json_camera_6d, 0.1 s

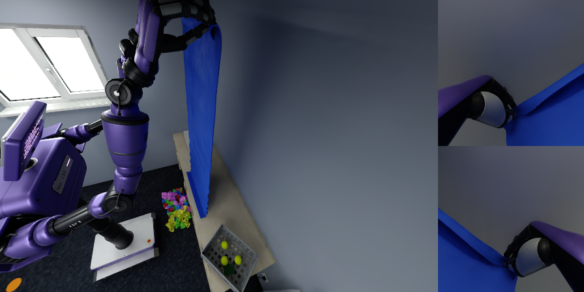R -45 -385 453, 93 -29 23, -3 -68 -73, 3, tips 27 73 217, 38 101 222, 7 103 220, -22 92 213, -48 95 191. L -221 -710 760, 93 -29 22, 4 68 74, 1, tips 27 -85 214, 37 -114 220, 7 -110 221, -22 -106 213, -48 -109 191. Camera 2450, 8 -71 -70
{"right": {"position": [-0.045, -0.385, 0.453], "rotation": [-0.368, -0.673, 0.642, -0.033, -0.680, -0.732], "gripper": 0.003, "thumb": [0.027, 0.073, 0.217], "index": [0.038, 0.101, 0.222], "middle": [0.007, 0.103, 0.220], "ring": [-0.022, 0.092, 0.213], "little": [-0.048, 0.095, 0.191]}, "left": {"position": [-0.221, -0.710, 0.760], "rotation": [0.369, 0.676, -0.638, 0.036, 0.675, 0.737], "gripper": 0.001, "thumb": [0.027, -0.085, 0.214], "index": [0.037, -0.114, 0.220], "middle": [0.007, -0.110, 0.221], "ring": [-0.022, -0.106, 0.213], "little": [-0.048, -0.109, 0.191]}}

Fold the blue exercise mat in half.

{"right": {"position": [-0.046, -0.386, 0.451], "rotation": [-0.367, -0.674, 0.642, -0.041, -0.678, -0.734], "gripper": 0.000, "thumb": [0.029, 0.099, 0.207], "index": [0.036, 0.077, 0.213], "middle": [0.007, 0.094, 0.216], "ring": [-0.022, 0.092, 0.213], "little": [-0.048, 0.095, 0.191]}, "left": {"position": [-0.222, -0.712, 0.759], "rotation": [0.370, 0.674, -0.640, 0.044, 0.675, 0.736], "gripper": 0.000, "thumb": [0.030, -0.102, 0.207], "index": [0.036, -0.100, 0.216], "middle": [0.007, -0.100, 0.216], "ring": [-0.022, -0.106, 0.213], "little": [-0.048, -0.109, 0.191]}}
